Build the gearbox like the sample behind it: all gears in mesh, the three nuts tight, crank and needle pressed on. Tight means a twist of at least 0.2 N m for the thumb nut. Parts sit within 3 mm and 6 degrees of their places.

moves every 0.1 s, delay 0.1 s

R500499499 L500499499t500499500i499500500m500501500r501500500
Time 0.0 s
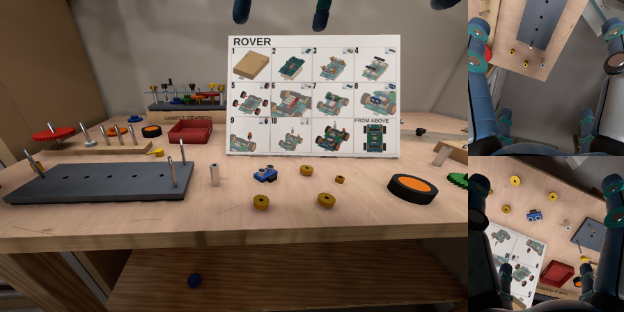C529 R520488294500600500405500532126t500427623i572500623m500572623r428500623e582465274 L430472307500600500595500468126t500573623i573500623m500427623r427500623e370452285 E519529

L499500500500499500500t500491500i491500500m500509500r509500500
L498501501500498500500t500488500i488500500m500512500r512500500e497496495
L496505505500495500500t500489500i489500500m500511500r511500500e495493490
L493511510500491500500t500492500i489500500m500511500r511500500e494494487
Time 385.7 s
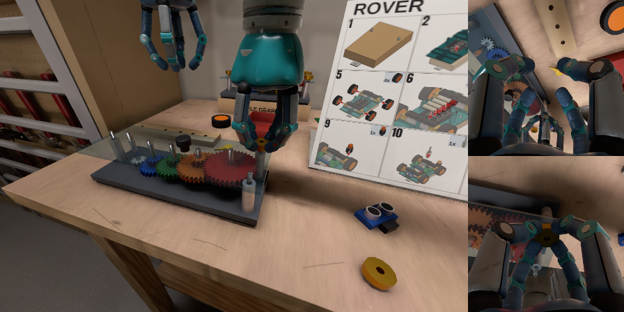C532 R509528304501600498562498421018t500485623i517500623m500517623r485500623e570474268 L474505337499600500493500600036t500525623i524500623m500475623r475500623e403460323 E526533

R500498499500532499500
R500498499500537499500
R500498499500539500500
R500498498501539500500
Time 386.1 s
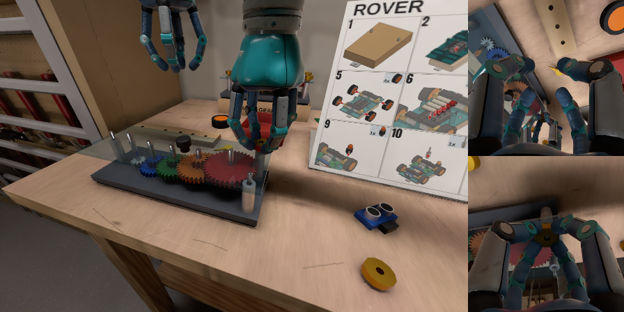C532 R509528304501600498522498403018t500485623i517500623m500517623r485500623e570474268 L474505337499600500493500600036t500525623i524500623m500475623r475500623e403460323 E526533

R500498498500539499500
R499498498500539499500t500518489i475500485m501475485r522500486e499499500
R499498498500539499500t500520488i473500483m501473483r525500483e500499500
R499498498500539500500t500522486i470500480m501470480r527500481e501501500
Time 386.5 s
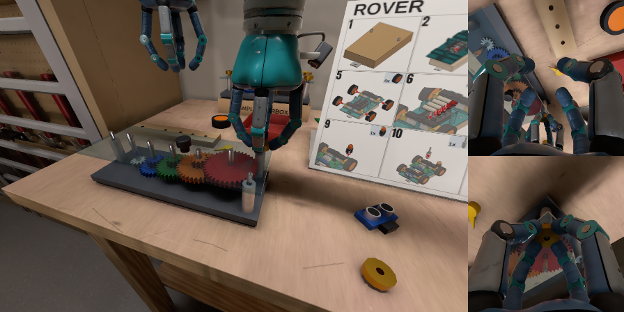C532 R509528304501600499464499407018t500485623i516500623m500516623r485500623e571475267 L474505337499600500493500600036t500525623i524500623m500475623r475500623e403460323 E526533

R499498498500539500500t500523485i469500479m501469479r529500480e501502500
R499498498500535500500m501469479
R499498498500528500500m501469479
R499498498500519500500
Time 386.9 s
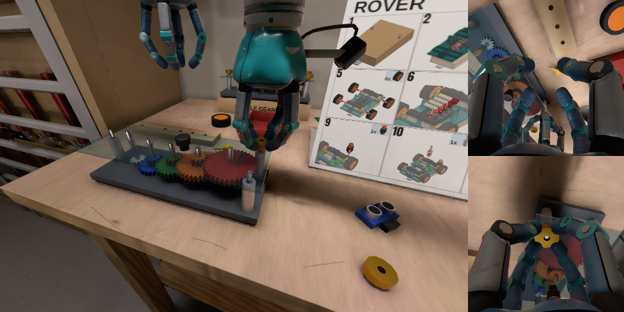C532 R509528304500600499420500440017t500485623i516500623m500516623r485500622e571475268 L474504337499600500493500600036t500525623i524500623m500475623r475500623e403459323 E526533

hold
hold
R499498498500500500500
hold
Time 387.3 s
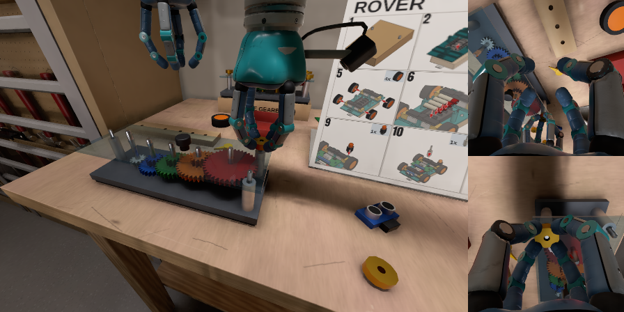C532 R509528305500600499411500455017t500485623i516500623m500516623r485500622e571475267 L474504337499600500493500600036t500525623i524500623m500475623r475500623e403459323 E526533

hold
R499498498500507500500
R499498498500516500500
R499497498500524500500
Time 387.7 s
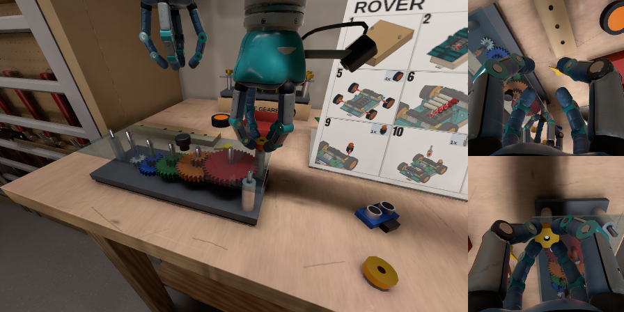C532 R509528305500600499409500459017t500485623i516500623m500516623r485500622e571476267 L474504337499600500493500600036t500525623i524500623m500475623r475500623e403459323 E526533

R499497498500530499500
R499497498500533499500
R499497498500534500500
R499497498500534500500
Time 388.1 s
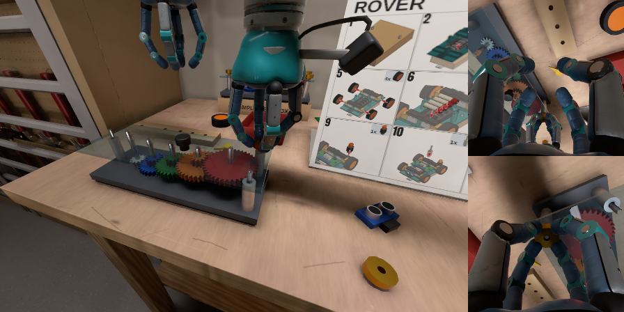C532 R509528304501600499400501501017t500485623i516500623m500516623r485500622e570477267 L474504337499600500493500600036t500525623i524500623m500475623r475500623e403459323 E526533

R499497499500534500500
R498497499500534499500e499498500
R498497499501534499500
R498497499501534500500
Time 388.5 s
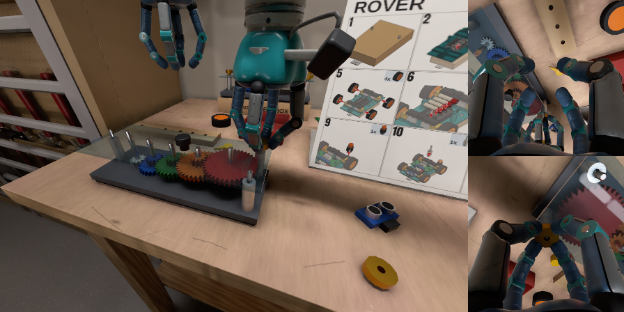C533 R511529305501600498413501550017t500485623i516500623m500516623r485500622e572479268 L476506337499600500492500600036t500525623i524500623m500475623r475500623e405461323 E526533

R498497499500533500500m501470479r529500479
R498497499500528500500m501470479
R498497499501521500500m501469479
R498497499501511500500m501469479
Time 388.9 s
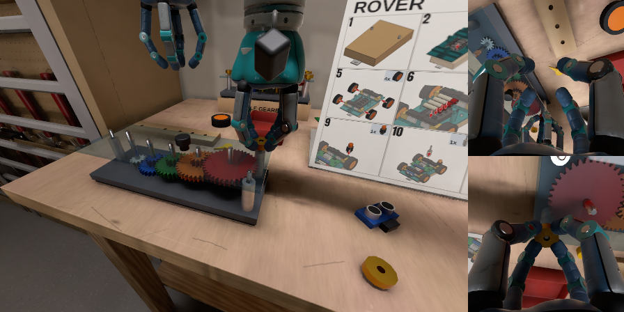C533 R511529304501600498446502584017t500485623i516500623m500516623r485500622e572480267 L476506337499600500492500600036t500525623i524500623m500475623r475500623e405461323 E526533

Rm501469479
Rm501469479
R498497499500500500500m501469479
Rm501469480
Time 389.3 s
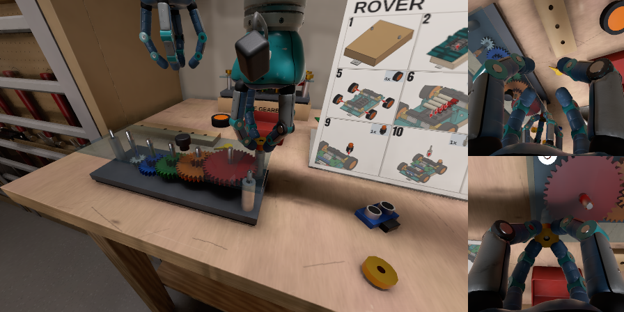C533 R511529304501600499454501589017t500485623i516500623m500516623r485500622e572480267 L476506337499600500492500600036t500525623i524500623m500475623r475500623e405461323 E526533

R498497499500500500500m501469480
R498497499500504500500m501469480
R499497499500510500500m501469479
R499497499500516500500m501469479
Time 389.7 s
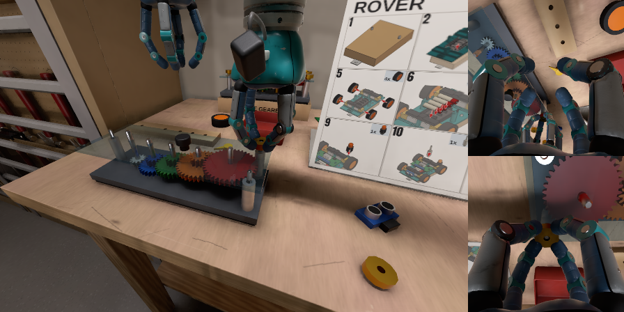C533 R511529304501600499459502591017t500485623i516500623m500516623r485500622e572480267 L476506337499600500492500600036t500525623i524500623m500475623r475500623e405461323 E526533

R499497499500520500500m501469479
R499497499500522500500t500520488i473500483m501472483r526500483
R499497499501521500500t500522486i471500481m501470480r528500480
R498497500501518500500t500523486i470500480m501469479r529500479
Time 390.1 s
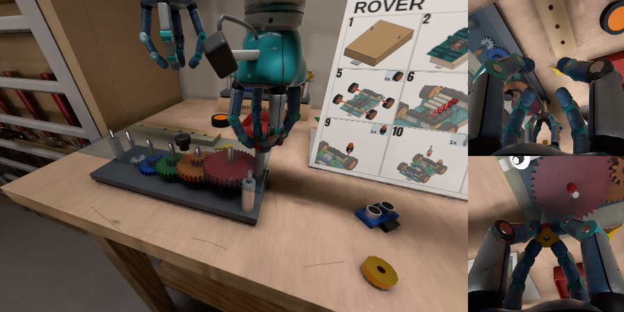C533 R511529304501600499488502599018t500485623i516500623m500516623r485500622e572481267 L476506337499600500492500600036t500525623i524500623m500475623r475500623e405461323 E526533

R498497500500514500500m501469479
R498497500500507500500m501469479
R498497500500502500500m501469479
Rm501469479
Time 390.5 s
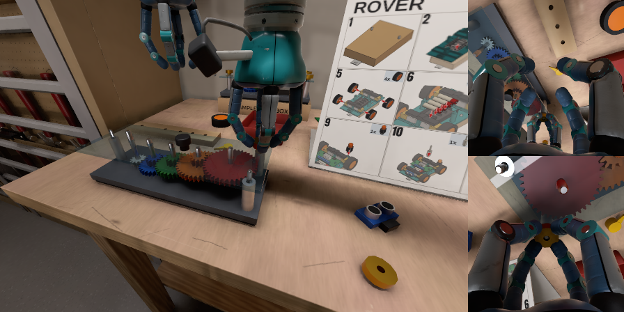C533 R511529304501600499505501600017t500485623i516500623m500516623r485500622e572482267 L476506337499600500492500600036t500525623i524500623m500475623r475500623e405461323 E526533

Rm501469479
R498497500500500500500m501469479
R498497500500503500500m501469479
R498497500500507500500m501469479
R499497500501511500500m501469479
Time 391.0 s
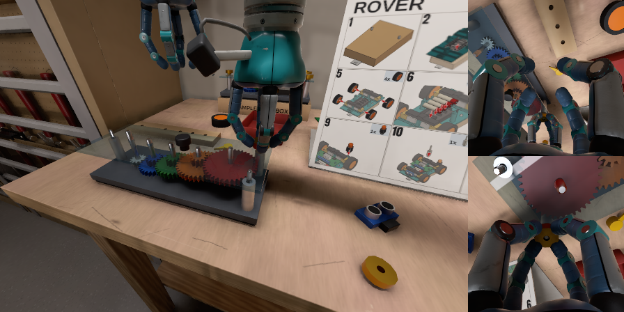C533 R511529304501600498509502600017t500485623i516500623m500516623r485500622e572482267 L476506337499600500492500600036t500525623i524500623m500475623r475500623e405461323 E526533

R499497500501514500500m501469479
R499497500500513500500t500523485m501469479e500497500
R499497500500510500500m501469479
Rm502469479
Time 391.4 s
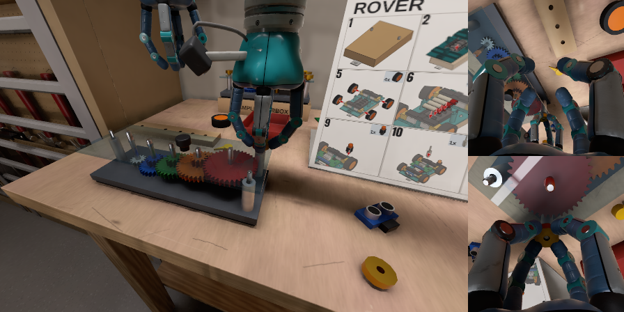C533 R511529304500600499528501596017t500485623i516500623m500516623r485500622e572482267 L476506337499600500492500600036t500525623i524500623m500475623r475500623e405461323 E526533

R499497499500502500500m502469479
Rm502469479
Rm502469479
Rt500522486i471500481m502470480r528500480
R499498500500505500500t500523486i470500480m502469479r529500479
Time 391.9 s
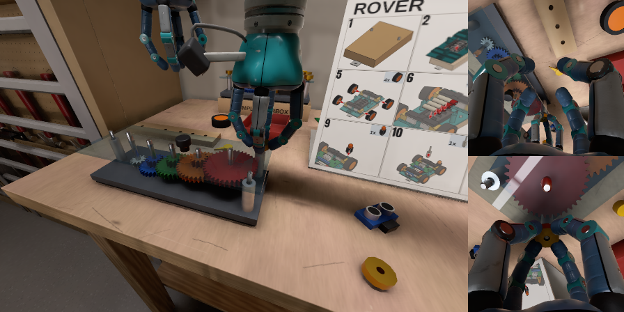C533 R511529304500600499531501595017t500485623i516500623m500516623r485500622e572482267 L476506337499600500492500600036t500525623i524500623m500475623r475500623e405461323 E526533

R499498499500512499500m502469479
R499498499500519499500m502469479
R499497499500523500500t500521487i473500483m502472482r526500482
R499497499501525500500t500518490i477500487m502476486r523500485
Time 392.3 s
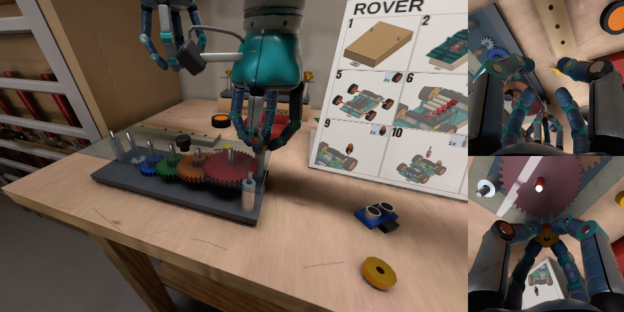C533 R511529304501600498546501589017t500485623i516500623m500516623r485500622e572483267 L476506337499600500492500600036t500525623i524500623m500475623r475500623e405461323 E526533

R499498499500525499500t500520488i474500484m502473483r526500483
R499497499500525499500t500517491i478500488m502477487r522500487
R499497499500525500500t500519489i475500485m502474484r525500484
R499497499500521500500t500518490i477500487m502476486r523500486
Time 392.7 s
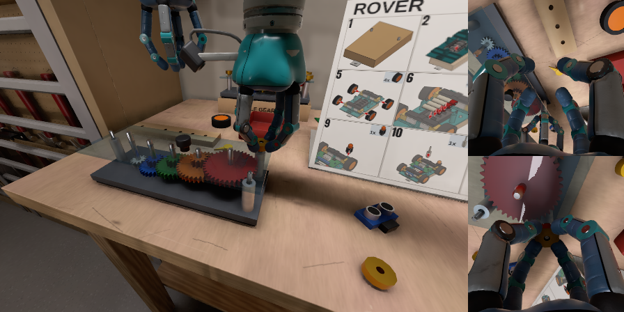C533 R511529304501600499576500565018t500485623i516500623m500516623r485500623e571484267 L476506337499600500492500600036t500525623i524500623m500475623r475500623e405461323 E526533

R499497499500515500500m502475486r523500485
R499497499500508500500t500520488i473500484m502473483r526500482
Rt500522486i471500481m502470480r529500480
Rt500523485i470500479m502469478r530500478
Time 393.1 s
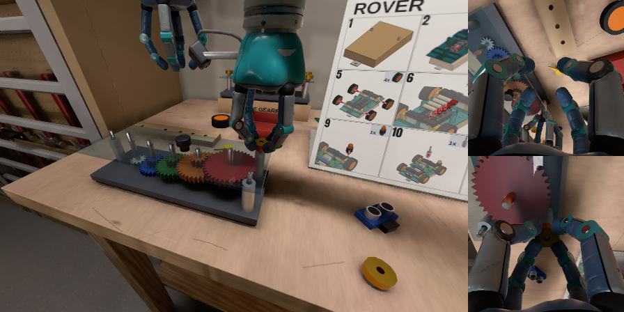C532 R509528304500600498589500546018t500485623i516500623m500517623r485500623e569484266 L474505337499600500493500600036t500525623i524500623m500475623r475500623e403460323 E526533

Rm502469478
R500497499500501500500i470500480m502469479
R500497499500505500500m502469478
R500498499500510499500m502469478
R500498499500515499500m502469478
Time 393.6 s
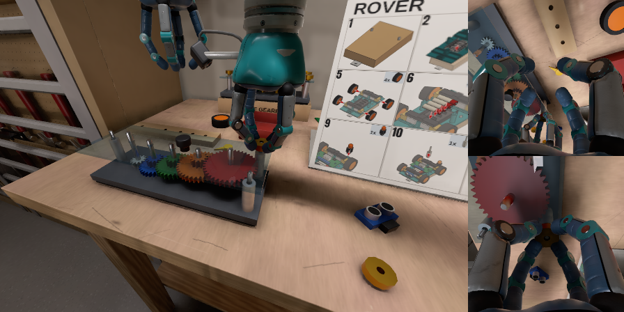C532 R509528304500600498591500541017t500485623i516500623m500516623r485500622e569484266 L474505337499600500493500600036t500525623i524500623m500475623r475500623e403460323 E526533

R499498499500519500500m502469479e500499500
R499498499500521500500m502469479
R500498499500521500500m502469479
R500497499500521499500m502469479
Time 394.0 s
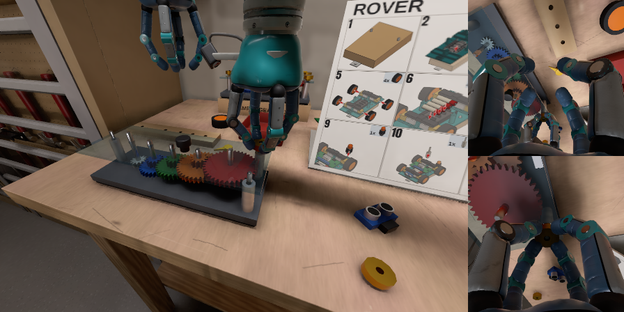C533 R511530304500600498599500514017t500485623i516500623m500516623r485500622e571486266 L476507337499600500492500600036t500525623i524500623m500475623r475500623e405461323 E526533

R500497499500521499500m502469479
R500498499500517500500m502469479
R500498499500513500500m502469479
Rm502469479
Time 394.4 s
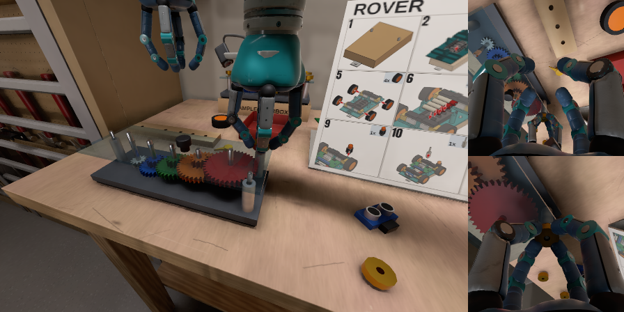C532 R509528304500600498599500487017t500485623i516500623m500516623r485500622e569486266 L474505337499600500493500600036t500525623i524500623m500475623r475500623e403460323 E526533

Rm502469479
R500498499500501500500m502469478
Rm502469479
Rm502469478
Rt500517490i476500486m502475485r523500485
Rt500506497i491500496m501491496r509500496
Rt500499500i501500500m500501500r499500500
Rt500498500i502500500m500502500r498500500
R500498499t500497500i503500500m500503500r497500500
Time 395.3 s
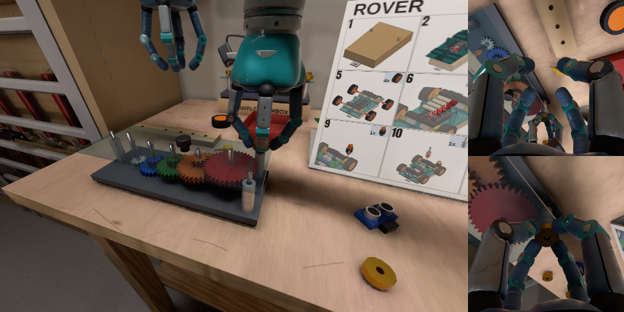C532 R509528304500600498599499483021t500483624i518500624m500518624r483500623e569486266 L474505337499600500493500600036t500525623i524500623m500475623r475500623e403460324 E526533

Rt500497500i503500500m500504500r496500500
Rt500493500i506500500m500506500r493500500
Ri504500500m500504500r495500500
hold
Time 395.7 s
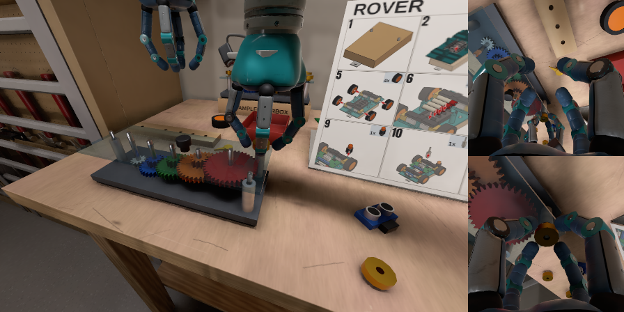C532 R509528304500600498598499483031t500478624i522500623m500523624r478500623e569486266 L474505337499600500493500600036t500525623i524500623m500475623r475500623e403460324 E526533

Rt500499500
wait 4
R499498499500498500500
R500498499500488500500
R500498499500476500500
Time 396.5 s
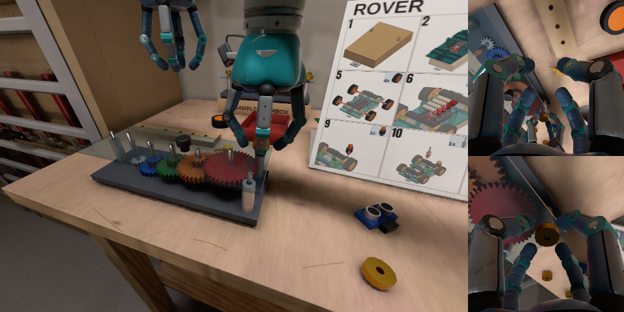C532 R509528304500600498599499486035t500476624i524500624m500524624r476500623e569486266 L474505337499600500493500600036t500525623i524500623m500475623r475500623e403460324 E526533

R500498499500464500500
R500498499500454501500
R500498499500450501500
R500498499500450501500e503491502
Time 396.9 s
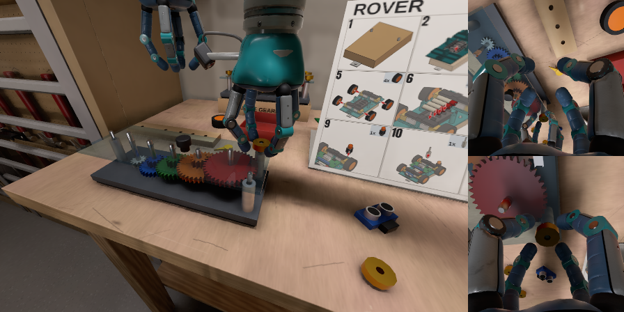C532 R509528304501600498590500543035t500476624i524500624m500524624r476500623e569485266 L474505337499600500493500600036t500525623i524500623m500475623r475500623e403460324 E526533

R499498500500450501500
R499498501500449501500
R499498500500449500500
R499498499500449500500
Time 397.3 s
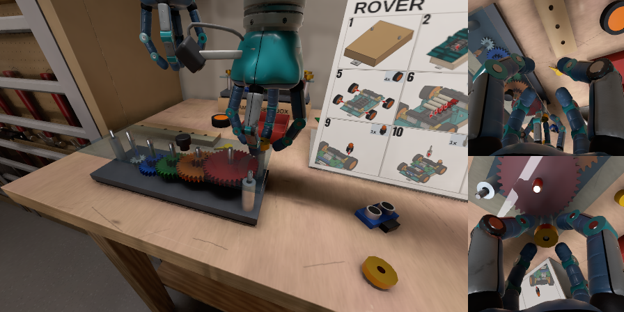C532 R509528304501600499536501593035t500476624i524500624m500524624r476500623e570481267 L474505337499600500493500600036t500525623i524500623m500475623r475500623e403459324 E526533

R500498499500449501500
R500498499499449501500
R500498499499449500500
R500498500500450500500e501493501
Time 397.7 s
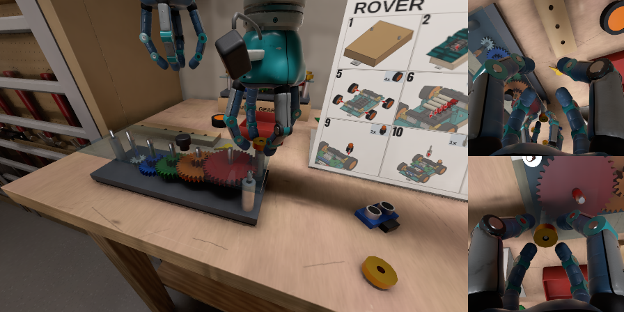C533 R511529304501600499460502592035t500476624i524500624m500524624r476500623e572481267 L476506337499600500492500600036t500525623i524500623m500475623r475500623e405461323 E526533

R500498499500450501500e502493500
R500498499500449501500e501495500
R500499499500449501500e501496500
R500499499500449501500
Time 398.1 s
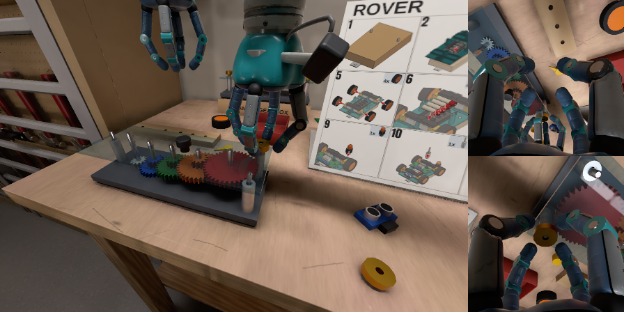C533 R511530304500600499408501539035t500476624i524500624m500524624r476500623e573479267 L476507337499600500492500600036t500525623i524500623m500475623r475500623e405461323 E526533

R499498499500449500500
R499498498500449500500
R499498499500449501500
R500498500500449501500
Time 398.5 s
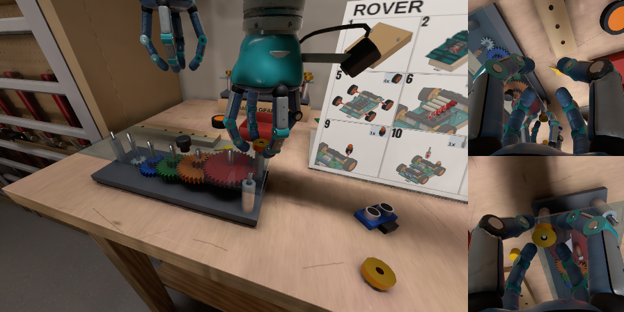C532 R509528304500600499406500465035t500476624i524500624m500524624r476500623e571476267 L474505337499600500493500600036t500525623i524500623m500475623r475500623e403460324 E526533

R500498500500449500500
R500498500500451500500
R500498499500459500500
R500498499500469500500
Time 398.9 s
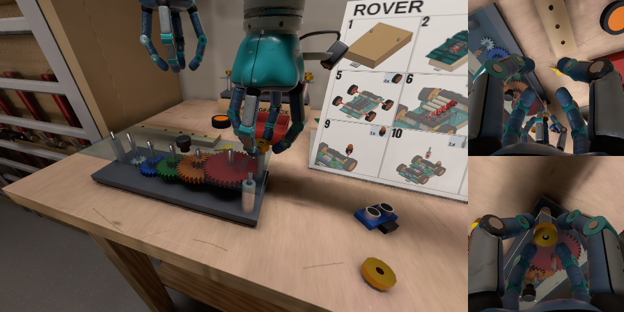C532 R509528304500600499454499411035t500476624i524500624m500524624r476500623e571476268 L474505337499600500493500600036t500525623i524500623m500475623r475500623e403460324 E526533

R500498499500483501500
hold
hold
hold
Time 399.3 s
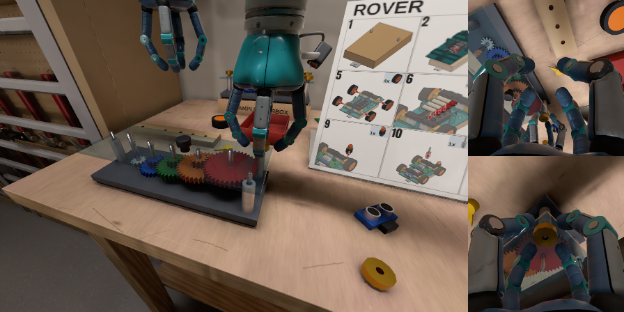C532 R509528304500600499474499403035t500476624i524500624m500524624r476500623e571476267 L474505337499600500493500600036t500525623i524500623m500475623r475500623e403460324 E526533

Rt500506500i494500500m500494500r504500501
Rr504500501
Rt500506500i494500500m500494500r505500500
Rt500506499i494500499m500494499r507500499
Rt500502499i494500499m500494499r506500499
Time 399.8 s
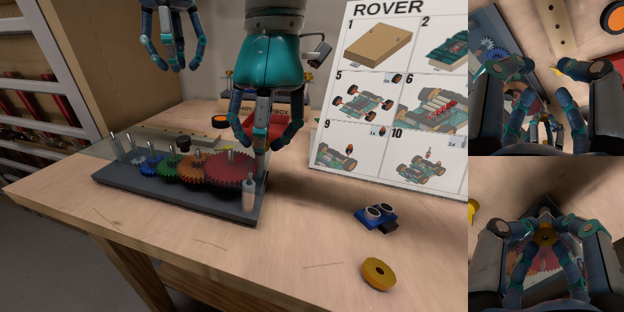C532 R509528304500600499474499403023t500481624i518500624m500518624r480500624e571476267 L474505337499600500493500600036t500525623i524500623m500475623r475500623e403460324 E526533

Ri499500500m500498500r503500500
Rt500512494i485500492m500485492r515500492
R499499499t500522488i472500481m500472481r528500482
Rt500528481i463500470m500464470r536500471
Rt500527482i465500472m500465472r535500473
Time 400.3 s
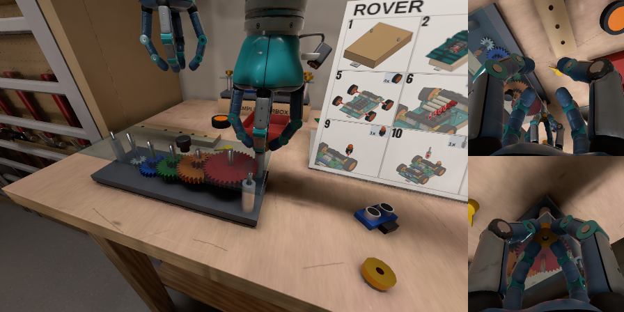C532 R509528304500600499474499403018t500484623i516500623m500515623r484500623e571476267 L474505337499600500493500600036t500525623i524500623m500475623r475500623e403460323 E526533

Rr534500473
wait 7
R499498499500503500500
R499498499500507499500
R499498499500510499500
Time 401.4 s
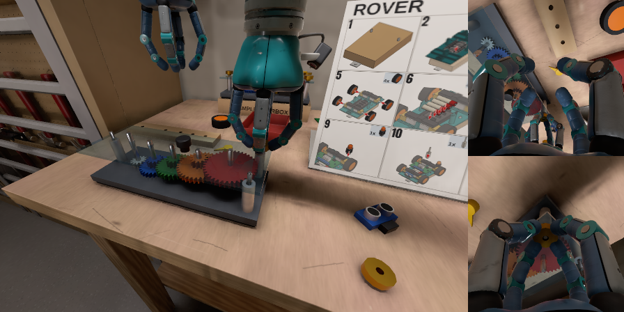C532 R509528304500600499473499404017t500484623i515500622m500515622r484500622e571476267 L474505337499600500493500600036t500525623i524500623m500475623r475500623e403460323 E526533

R499498499500513500500e501497500
R500498498500514500500
R499498499500514500500
R499497499500514500500
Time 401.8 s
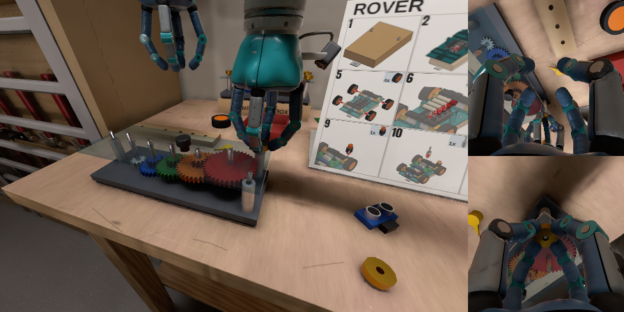C533 R511530304500600499458499409018t500484623i515500622m500515622r484500622e573476268 L476506337499600500492500600036t500525623i524500623m500475623r475500623e405461323 E526533

R499498499500514500500
R499498499500512500500
R499498499500509500500
R499498499500505500500
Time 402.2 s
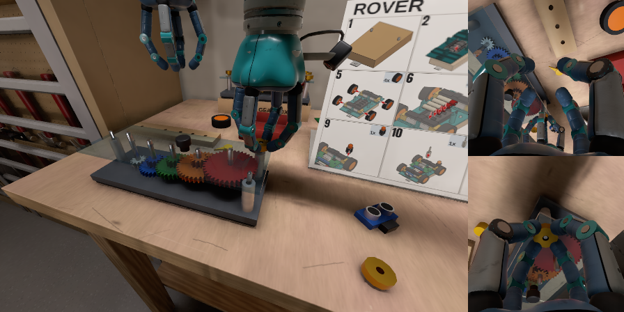C533 R511530304500600499441499419018t500484623i515500622m500515622r484500622e573476268 L476506337499600500492500600036t500525623i524500623m500475623r475500623e405461323 E526533

hold
hold
R499497499500504500500
R499497499500507500500
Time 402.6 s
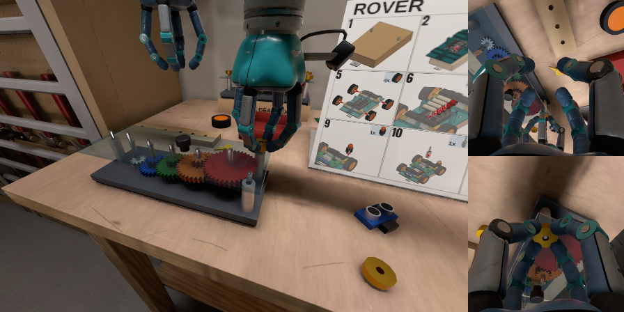C533 R511530304500600499439499421018t500484623i515500622m500515622r484500622e573477268 L476506337499600500492500600036t500525623i524500623m500475623r475500623e405461323 E526533

R499497499500510500500
R500497499500511500500
R500497499500512500500
R500497499500512500500
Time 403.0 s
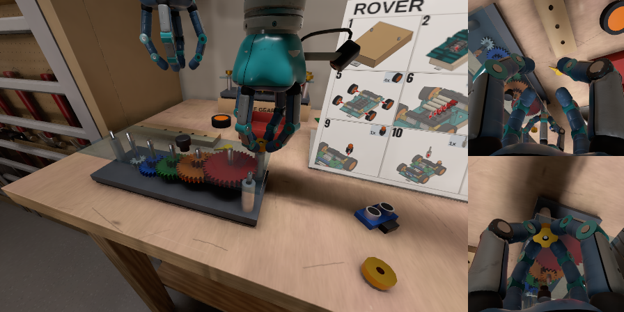C533 R511530304500600498430499429018t500484623i515500622m500515622r484500622e573477268 L476506337499600500492500600036t500525623i524500623m500475623r475500623e405461323 E526533

R500498499500510500500
R499498500500508499500
hold
R500497500501503500500
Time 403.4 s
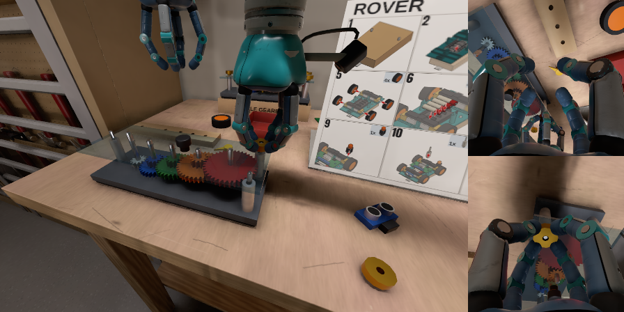C532 R509528304500600498421499439018t500484623i516500622m500515622r484500622e570476267 L474505337499600500493500600036t500525623i524500623m500475623r475500623e403460323 E526533

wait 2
Rt500520488i472500481m501472481r527500482
Rt500507496i489500495m500489495r510500495
Rt500499500i501500500m500501500r499500500
Rt500498500i502500500m500502500r498500500
